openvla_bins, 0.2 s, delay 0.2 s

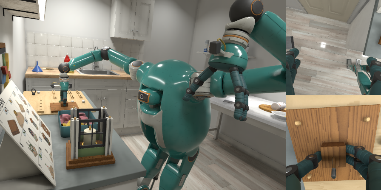R -529 54 1299, -10 97 23, -45 -25 86, 38, tips 0 -27 145, 12 28 147, -12 28 146. L 166 22 470, -33 94 4, -59 -25 77, 126, tips 0 75 145, 12 -74 147, -12 -74 147. Base. Camera 451, 10 -97 -23

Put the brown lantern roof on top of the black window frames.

130 117 124 128 128 128 47 128 128 128 128 128 128 128 128 128 128 128 128 128 128 128 255 128 128 128 128 128 128 128 128 128 128 128 128
